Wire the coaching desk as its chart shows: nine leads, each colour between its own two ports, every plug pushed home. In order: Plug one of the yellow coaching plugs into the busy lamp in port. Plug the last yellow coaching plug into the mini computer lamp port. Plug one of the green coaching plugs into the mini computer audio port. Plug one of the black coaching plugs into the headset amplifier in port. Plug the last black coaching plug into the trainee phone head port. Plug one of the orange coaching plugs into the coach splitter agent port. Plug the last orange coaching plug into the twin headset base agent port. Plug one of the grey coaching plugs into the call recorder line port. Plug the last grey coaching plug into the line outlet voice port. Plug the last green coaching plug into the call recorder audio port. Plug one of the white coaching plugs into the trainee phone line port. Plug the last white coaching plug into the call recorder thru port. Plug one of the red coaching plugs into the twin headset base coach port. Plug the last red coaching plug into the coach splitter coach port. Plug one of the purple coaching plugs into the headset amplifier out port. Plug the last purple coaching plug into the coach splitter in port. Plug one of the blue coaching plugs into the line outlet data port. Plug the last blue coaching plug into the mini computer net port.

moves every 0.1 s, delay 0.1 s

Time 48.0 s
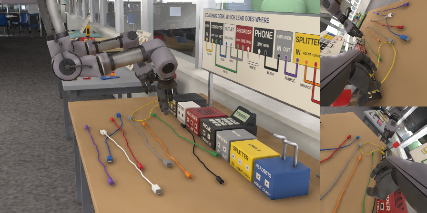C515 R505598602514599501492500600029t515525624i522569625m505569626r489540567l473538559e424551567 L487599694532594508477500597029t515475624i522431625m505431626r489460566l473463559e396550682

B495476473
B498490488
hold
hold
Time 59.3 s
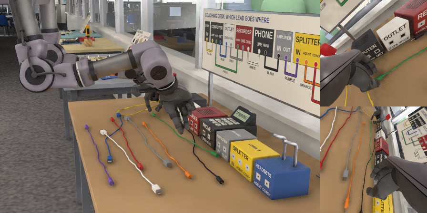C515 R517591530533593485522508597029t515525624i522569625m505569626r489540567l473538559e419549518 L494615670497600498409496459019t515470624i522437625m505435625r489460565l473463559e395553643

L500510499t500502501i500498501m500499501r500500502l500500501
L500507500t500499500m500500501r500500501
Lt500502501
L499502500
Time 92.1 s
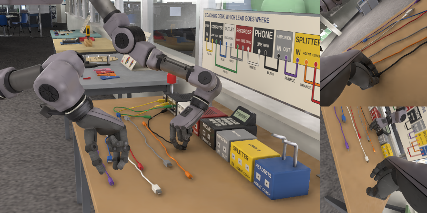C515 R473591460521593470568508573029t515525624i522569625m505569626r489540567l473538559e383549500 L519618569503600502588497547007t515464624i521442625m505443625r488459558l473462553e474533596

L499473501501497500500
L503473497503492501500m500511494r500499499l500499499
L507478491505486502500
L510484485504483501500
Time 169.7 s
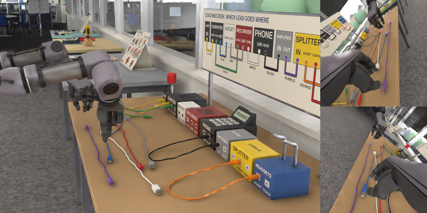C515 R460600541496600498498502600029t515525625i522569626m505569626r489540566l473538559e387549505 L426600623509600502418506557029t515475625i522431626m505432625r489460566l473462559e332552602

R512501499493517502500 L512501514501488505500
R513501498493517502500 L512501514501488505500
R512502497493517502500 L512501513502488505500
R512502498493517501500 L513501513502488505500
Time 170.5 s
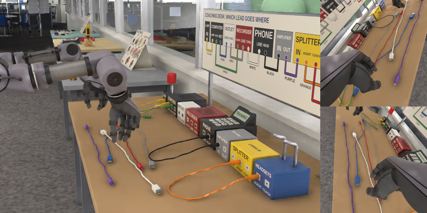C515 R470601539487598484545520587029t515525625i522569626m505569626r489540566l473538559e389548512 L436601634495600506404494527029t515475625i522431626m505432625r489460566l473462559e344551604

R513502497495517498500 L514501513502487502500
R513502497495517498500 L514502512503488502500
R514501497495518497500 L516501513503488501500
R515501497496518496500 L517501512503488501500
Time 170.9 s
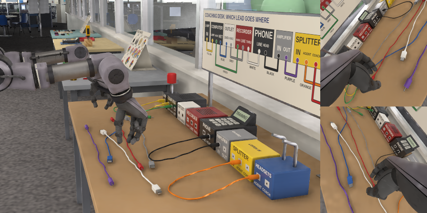C515 R476602537484597481567525570029t515525625i522569626m505569626r489540566l473538559e390547515 L442602640490599508401489508029t515475625i522431626m505432625r489460566l473462559e350550605

R514502497496518495500 L517501512503487500500
R514502496497517494500 L518501512503487499500
R515501496497517493500 L519502513504488499500
R516501496498517493500 L519502513504489499500
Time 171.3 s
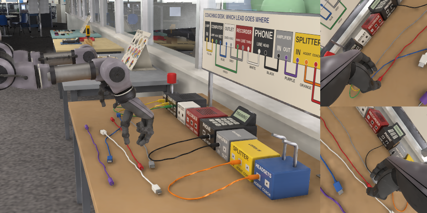C515 R482603535486597480584522549029t515525625i522569626m505569626r489540566l473538559e391546518 L450603645488599509401489489029t515475625i522431626m505432625r489460566l473462559e358548606

R516502496499517492500 L521501513504489497500
R516502495499516491500 L522502513504489496500
R515502495499514490500 L521502513504490497500
R515502496500512490500 L520502512504491497500
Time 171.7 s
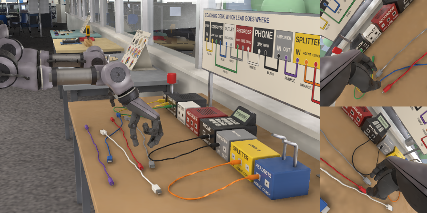C515 R490603533493598481596512526029t515525625i522569626m505569626r489540566l473538559e392545520 L459604651490599513404494472029t515475625i522431626m505432625r489460566l473462559e366544608

R512502497501509492500 L516501510503494496500
R509501497501506494500 L511501507502496497500
R505501497500504496500 L507501505501497498500
R504501499500502497500 L505501503
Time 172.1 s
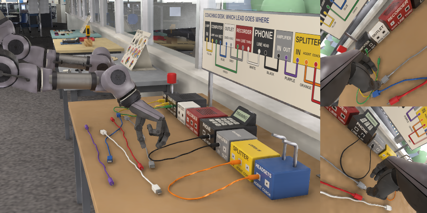C515 R495604532501599483599502514029t515525625i522569626m505569626r489540566l473538559e392545520 L465604655493599516407499464029t515475625i522431626m505432625r489460566l473462559e372541610

R502501500500501499500 L503500502501500499500
hold
hold
hold
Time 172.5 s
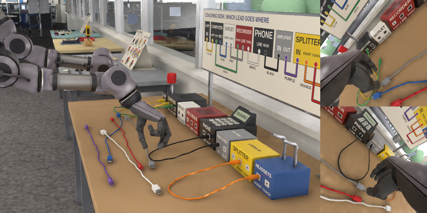C515 R495604532502598483599500512029t515525625i522569626m505569626r489540566l473538559e392545520 L466604656494598516407500463029t515475625i522431626m505432625r489460566l473462559e373540611

hold
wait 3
R499503500t500504500i500495500m500496500 L500503499500498500500t500496500i500503500m500503500
R499507501500499500500t500505499i500497499m500497499 L500508499500496500500t500494499m500502500
R498515503500498500500t501514497i499492498m500493498r500500498l500500498 L500515499500495500500t500497500i500502500m500501500
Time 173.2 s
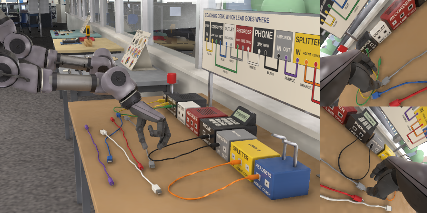C515 R495605532502598483599500512025t515526625i522567626m505567626r489540566l473538559e392545520 L466605655493598516408500461026t515474625i522433626m505433625r489460566l473462559e373540611

R498521504500497500500t500502500i500498500m500498500r500501500l500500501 L500521499500494500500i500501500m500501500
R498520504t500504499i500497499m500497499r500500499l500500499 L500520499500495500500
R499517502500499500500t500510497i500494498m500494498r500500498l500500498 L500517499500497500500
R499515502t499497501i500501501m500501501r500500501l500500501 L501515500
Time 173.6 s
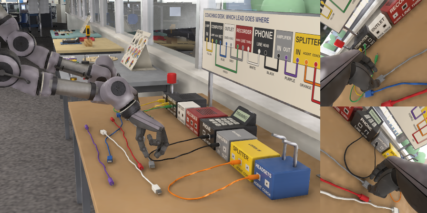C515 R495613534502598483599500515014t516533623i522562624m505563624r489540565l473538559e393545521 L466613655492598515411500455022t515472625i522434626m505434625r489460566l473462559e376538611

R499514501l500500501 L501513500
R500511501i500505502m500504502r500500502l500500502 L500510499
R500507500i500502500 L500507499
hold
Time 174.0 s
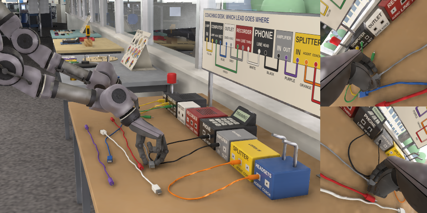C515 R494618534502598483599501516018t515530624i522564626m505564626r489540566l473538559e395544521 L466618655492598515411500454022t515472625i522434626m505434625r489460566l473462559e379536613

hold
hold
Rt500505500i500497500m500496500 Lt500495500i500504500m500503500
Rt500506500i500495500m500494500 Lt500494500i499506500m500505500
Lt500494500
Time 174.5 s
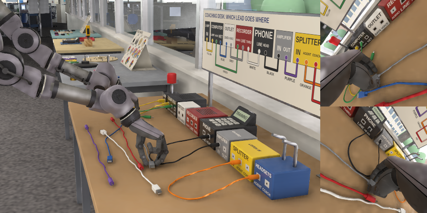C515 R494619534503598483599500516016t515532625i522563625m505562626r489540566l473538560e395544521 L466619655492598515411500454019t515470625i522436626m505436625r489460566l473462559e380535614

Rt501500500i499495500m500499500 Lt500494500i499506500m500505500
Rt502514496i499493498m500493497r500500499l500500499 Lt500493498i500504499m500502499
Rt503527489i499487495m500487493r500500497l500500497 Lt502481492i499510496m500508496r500499498l500500498
Rt504536483i499483492m500482491 Lt504469486i499515494m500513493r500500497
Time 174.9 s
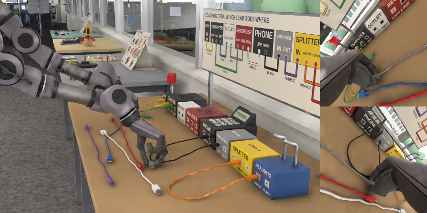C515 R495618534503598483599500516012t515533625i522560626m505560626r489540566l473538559e395544521 L467619655492598515411500454012t515467625i522440626m505439626r489460566l473462559e380535614

Rr500500497 Lt504467484i499517493m500515493l500500497
Rr500500497l500500498 Li499518493m500515493r500500497
Rl500500498 Lr500500497l500500498
Rr500500497l500500498 Ll500500498
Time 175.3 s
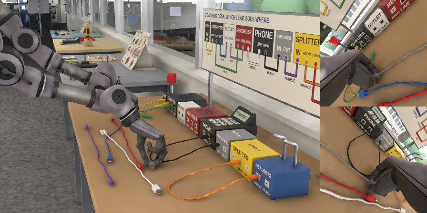C515 R494619534502598483599500516010t514535624i522560625m505560625r489540562l473538556e395544521 L466619655492598515411500454010t515464624i522440626m505439625r489460562l473462556e380535614

Rr500500497l500500498 Lr500500497l500500498
hold
R500498500r500501497l500501498 L500498499r500499497l500499498
R500493501 L500493499
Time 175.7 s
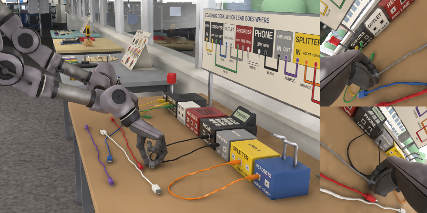C515 R494619534502598483599500516010t514535624i522560625m505560626r489540558l473538554e395544521 L466619655492598515411500454010t515464624i522440626m505439625r489460559l473462554e380535614

R500484502 L501483499500501500500
R499474503500498500500r500501499l500501498 L501472498499503501500t505469485r500499498l500499498
R497471503500495501500 L500469496498507502500
R495476503500490502500 L498474496497512503500
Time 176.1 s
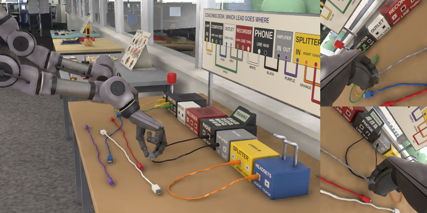C515 R494610535503598483598500518010t514535624i522560625m505560626r488542556l473539552e393545521 L467610654492599515410499457010t515464624i522440626m505439625r488459557l472461552e376538611

R493482503501487503500 L496481496496517503500r500499499l500499499
R492488502501485502500 L496486496497519502500
R492492502501484501500 L495492495498520500500
R491495501501484501500 L495495495498519499500
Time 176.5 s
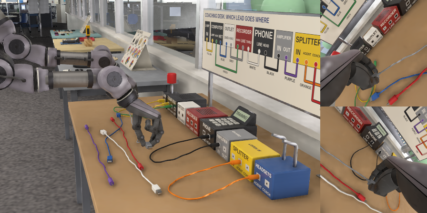C515 R491603536504599484593503537010t514535624i522560625m505560626r488542556l472539551e389546520 L465602652492599513402495481010t515464624i522440626m505439625r488457555l472460551e372541611

R492496502501484501500 L494497495499519499500
R492497502501484500500 L494498496500519499500
R492498501501484499500 L494499495500520498500
R491499502501484499500 L493499495500519498500
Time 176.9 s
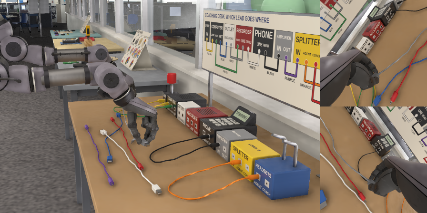C515 R487602537507599487581502558010t514535624i522560625m505560626r488542556l472539551e387548516 L463601649498599513401497510010t515464624i522440626m505439625r488457555l472460551e368543613

R491499503500484499500 L493500495500519498500
R491499503500483499500 L494500494501519498500
R492498504501483500500 L494500494501519498500
R492497505500483500500 L494499493501519499500
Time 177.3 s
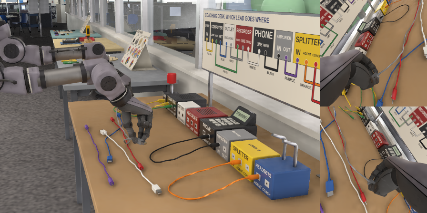C515 R483601539512599490562501578010t514535624i522560625m505560626r488542556l472539551e385549511 L460601646506599514409500541010t515464624i522440626m505439625r488457555l472460551e365544617

R492497506500484500500 L495498493501519500500
R491497506500484500500 L495497492501519500500
R491496506500484500500 L495496491501519500500
R491496508500484500500 L495496490501519500500
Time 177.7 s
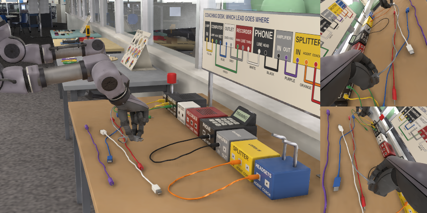C515 R480600541515599492544501590010t514535624i522560625m505560626r488542556l472539551e386549510 L458600643510598514422499562010t515464624i522440626m505439625r488457555l472460551e364544619

R491496509501484500500 L496497490501519500500t505469486i498519492m500516492
R491495509501484501500 L496496489500519500500
R491495509500484501500 L496496488499519500500
R491495511500484501500 L497495487499519500500
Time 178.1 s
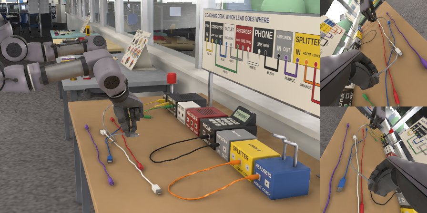C515 R476598545516599496521500598010t514535624i522560625m505560626r488542556l472539551e387549510 L456598639514598512442498582010t515464624i522440626m505439625r488457555l472460551e366543620

R490496512501484501500 L497495486500519500500
R490495511501484501500 L497494486499519501500
R490495510500485501500 L497495486499518502500
R491496511500486501500 L499495487499518502500
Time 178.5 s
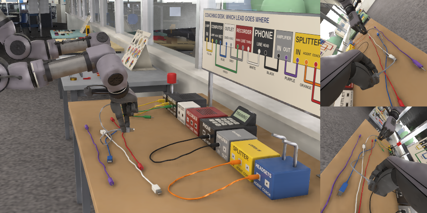C515 R471596550516599501495500600010t514535624i522560625m505560626r488542556l472539551e389547513 L455596632517598506471499596010t515465624i522440625m505440625r488457555l472460551e371541620

R493498510500489501500 L499497489499514502500
R495498507500492501500 L499498492499510502500
R496498505500494501500 L499499495499506502500
R497499503500496501500 L500499496499504501500
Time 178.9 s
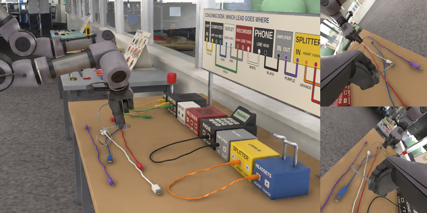C515 R469595554515599503482500598010t514535624i522560625m505560626r488542556l472539551e391547515 L454595628515599503486499599010t515465624i522440625m505440625r488457555l472460551e375538619

L500499497499503500500
R499500500500499500500 L499500499
hold
hold
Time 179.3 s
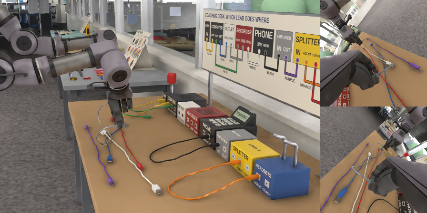C515 R468595554515599503479500598010t514535624i522560625m505560626r488542556l472539551e391546516 L454595627515599501490500599010t515465624i522440625m505440625r488457555l472460551e376538619

hold
B503501501
B511505504
R501500501 B523510508
B535516511
